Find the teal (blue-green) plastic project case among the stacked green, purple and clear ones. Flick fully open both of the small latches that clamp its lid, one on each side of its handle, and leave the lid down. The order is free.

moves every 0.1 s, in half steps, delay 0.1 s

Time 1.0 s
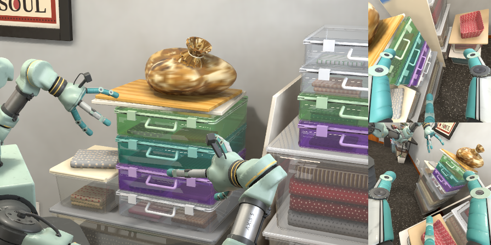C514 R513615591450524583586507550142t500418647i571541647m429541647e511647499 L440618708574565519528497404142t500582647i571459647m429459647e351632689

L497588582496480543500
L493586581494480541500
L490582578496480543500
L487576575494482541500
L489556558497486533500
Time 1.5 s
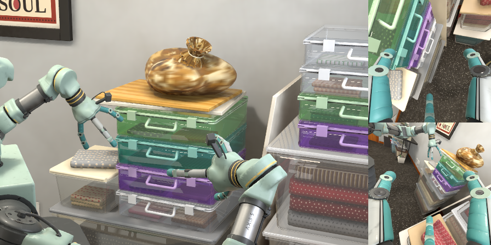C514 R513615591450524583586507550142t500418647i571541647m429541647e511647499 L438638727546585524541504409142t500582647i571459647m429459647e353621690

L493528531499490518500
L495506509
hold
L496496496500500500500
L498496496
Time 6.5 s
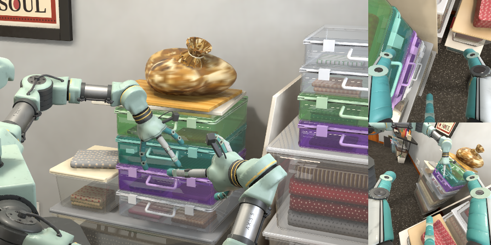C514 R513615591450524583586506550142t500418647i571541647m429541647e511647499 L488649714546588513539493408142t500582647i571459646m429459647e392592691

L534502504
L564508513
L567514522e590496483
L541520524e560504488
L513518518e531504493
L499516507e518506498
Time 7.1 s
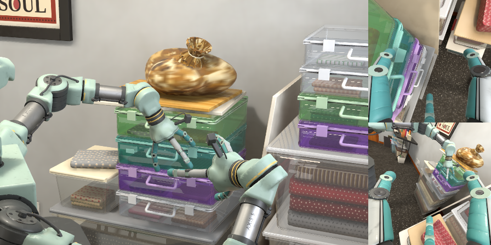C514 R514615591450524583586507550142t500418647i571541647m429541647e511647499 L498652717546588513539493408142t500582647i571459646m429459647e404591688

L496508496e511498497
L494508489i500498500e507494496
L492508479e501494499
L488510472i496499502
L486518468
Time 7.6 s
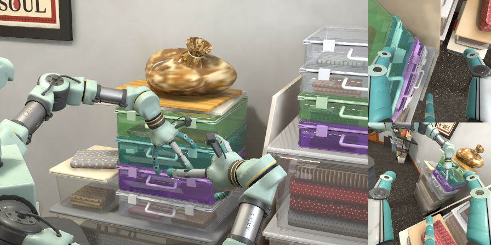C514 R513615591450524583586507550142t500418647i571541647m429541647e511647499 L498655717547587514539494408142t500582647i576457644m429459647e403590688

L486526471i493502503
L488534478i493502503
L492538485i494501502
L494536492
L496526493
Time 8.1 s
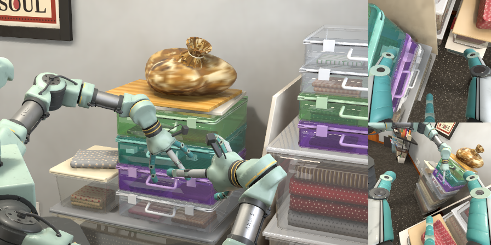C514 R513615591450524583586506550142t500418647i571541647m429541647e511647499 L496661712547587514539494408142t500582647i570460647m429459647e401591689

L492518488
L489504476i494500502
L480478454i491501503
L471450435
L467420423i496502502
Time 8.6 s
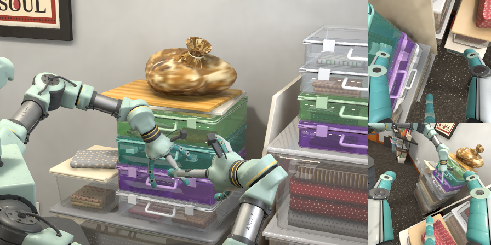C514 R514615592450524583586507550142t500418647i571541647m429541647e511647499 L494661707547587514539494408142t500582647i570458647m429459647e398588689

L466410425i502501500e468456487
L472406430i504500499e473458485
L475412441
L483438460
L491468478
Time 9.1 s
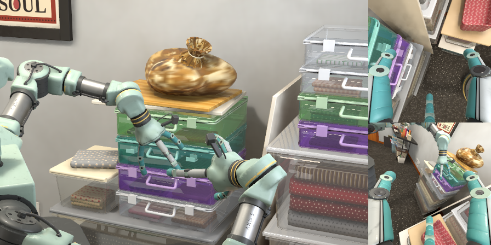C514 R513615591450524583586506550142t500418647i571541647m429541647e511647499 L488642692547587514539493408142t500582647i571459647m429459647e390578685

hold
hold
hold
hold
hold
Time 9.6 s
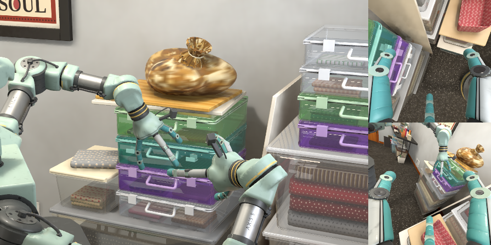C514 R513615591450524583586507550142t500418647i571541647m429541647e511647499 L487641691546588513539493408142t500582647i571459647m429459647e390578685

hold
hold
hold
hold
hold
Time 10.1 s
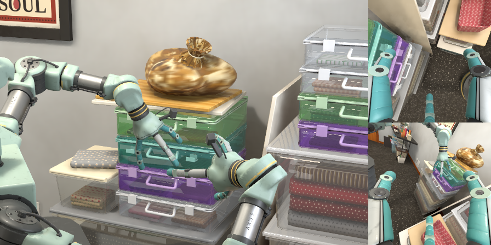C514 R513615591450524583586507550142t500418647i571541647m429541647e511647499 L487640691546588513539493408142t500582647i571459647m429459647e390578685

hold
hold
hold
hold
hold
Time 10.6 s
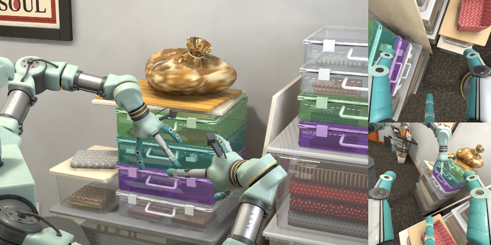C514 R513615591450524583586507550142t500418647i571541647m429541647e511647499 L487640691546588513539493408142t500582647i571459647m429459647e390578685

done
